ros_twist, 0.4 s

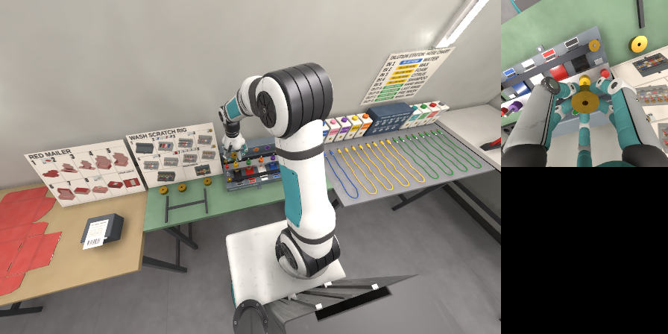R 555 110 180, -1 0 -100, 98 22 -1, 37, tips 0 -26 146, 26 -8 146, 16 22 146, -15 21 146, -24 -8 146. Base. Head -14 54. Camera 13 170 837, 56 -15 -81, -25 -97 0

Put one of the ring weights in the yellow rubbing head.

twist: {linear: {x: 0.000, y: 0.002, z: -0.037}, angular: {x: 0.00, y: 0.00, z: 0.00}}
gripper: {position: 0.022}
thumb: {thumb_x: 0.000, thumb_y: 0.000, thumb_z: 0.000}
index: {index_x: 0.000, index_y: 0.000, index_z: 0.000}
middle: {middle_x: 0.000, middle_y: 0.000, middle_z: 0.000}
ring: {ring_x: 0.000, ring_y: 0.000, ring_z: 0.000}
little: {little_x: 0.000, little_y: 0.000, little_z: 0.000}
cmd_vel: {linear: {x: 0.000, y: 0.000}, angular: {z: 0.000}}
head: {pan: 0.00, tilt: 0.00}
